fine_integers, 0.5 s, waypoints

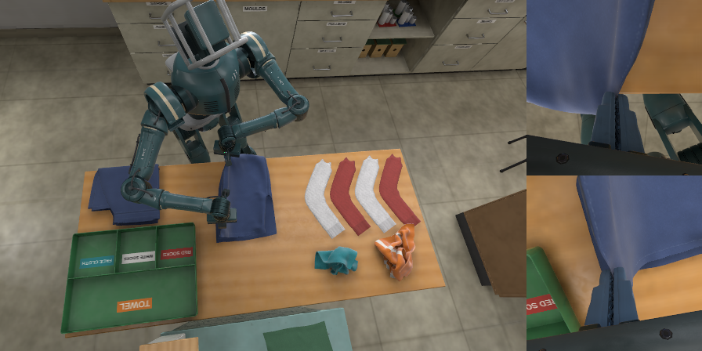R 474 -293 135, -1 0 -100, 60 80 -1, 2. L 256 -92 120, 0 -1 -100, -74 -67 1, 2. Base. Camera 731 -428 1323, -24 31 -92, 66 74 8
47369,-29313,13454,-9938,-29732,59,221,25595,-9177,12004,28621,-12756,24,201,0,0,0

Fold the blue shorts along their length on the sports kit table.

50690,-25576,18454,-10460,-29652,5,18,27505,-5523,16004,28670,-12697,-6,0,7,-13,4
